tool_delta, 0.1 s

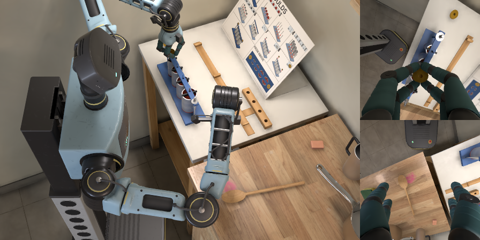R 128 1282 731, 0 100 0, -1 0 100, 112, tips 19 -66 131, 19 66 131, -19 66 131, -19 -66 131. L -29 1342 1130, 0 100 1, 69 -1 73, 0, tips 19 8 130, 19 -8 130, -19 -7 129, -19 9 130. Base. Camera 1550, 0 85 53, 100 0 0

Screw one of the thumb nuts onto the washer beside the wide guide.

R500500500500500500500 L414473492501499471502t499501501i500500500m500499501r500499501 B500500500
